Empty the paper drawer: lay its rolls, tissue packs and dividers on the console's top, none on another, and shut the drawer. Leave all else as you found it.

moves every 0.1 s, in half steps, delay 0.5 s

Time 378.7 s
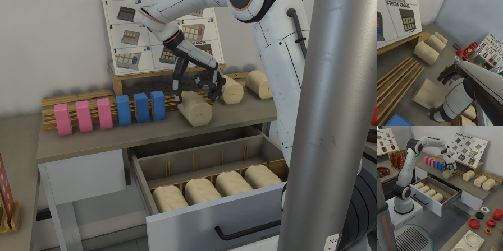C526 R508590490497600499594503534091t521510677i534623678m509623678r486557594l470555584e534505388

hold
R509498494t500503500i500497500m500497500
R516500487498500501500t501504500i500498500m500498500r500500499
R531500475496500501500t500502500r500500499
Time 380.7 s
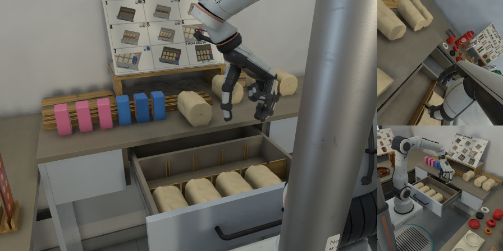C526 R543591452493597477592516535081t522515677i534617678m509618678r486557593l470555584e555493358

R508548482
R507548484
R509548486
R508542488
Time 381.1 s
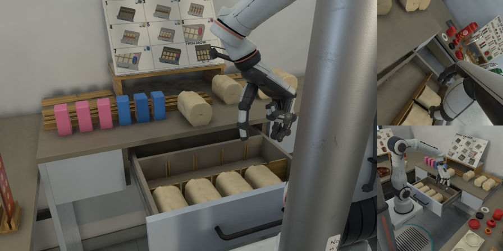C526 R552600440491595470592519535081t522515677i534617678m509618678r486557593l470555584e558493351

R504536490
R503526492
R502516495
hold
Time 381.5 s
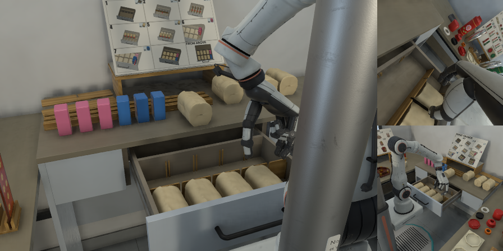C526 R554611436492595469592520534081t522515677i534617678m509618678r486557593l470555584e557493353

R501502497
hold
hold
hold
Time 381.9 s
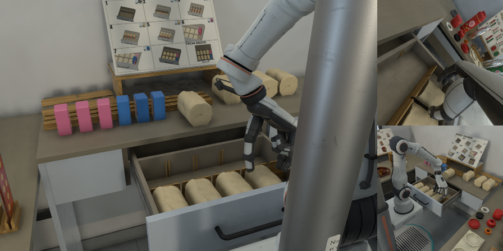C526 R555619434492595469592519534081t522515677i534617678m509618678r486557593l470555584e556493355

R501502497
R501506497
R503510497
R502510495
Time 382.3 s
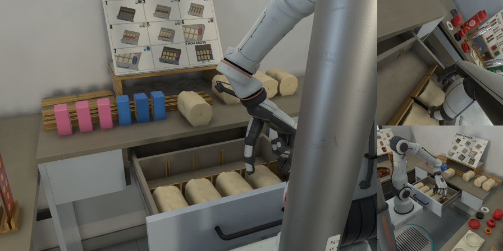C526 R555620433492595469592519534081t522515677i534617678m509618678r486557593l470555584e556493355

R502510495
R503510497
R503512497
R501510497
R501510497
